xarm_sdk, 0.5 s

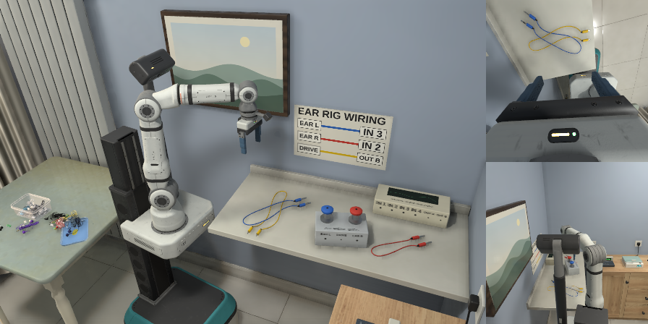R 371 223 356, 0 0 -100, 2 -100 0, 97. Base. Camera 1162 -927 1144, -50 69 -53, 83 56 -6
arm.set_servo_cartesian([371.4, 222.8, 355.7, 180.0, 0.0, 1.0])
arm.set_gripper_position(748)
base.move(0.0, 0.0, 0.0)

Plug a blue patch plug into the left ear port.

arm.set_servo_cartesian([399.0, 259.7, 310.5, 179.9, 0.0, 12.3])
arm.set_gripper_position(639)
